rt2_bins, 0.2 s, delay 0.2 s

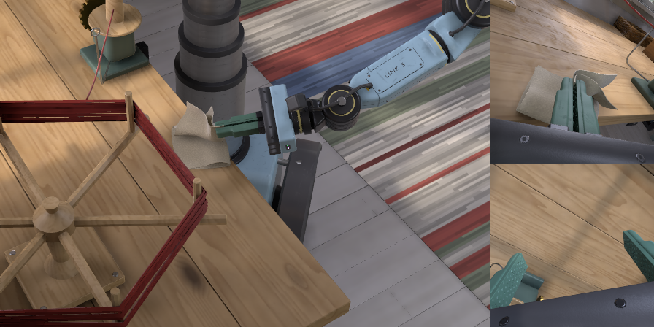R 398 -361 230, 0 0 -100, 0 -100 0, 110. L 375 112 51, 30 -94 -19, -90 -34 27, 2. Camera 1360 322 1067, -66 -11 -74, -21 98 4

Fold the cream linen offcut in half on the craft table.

0 128 128 128 128 128 128 0 131 130 125 115 162 133 255
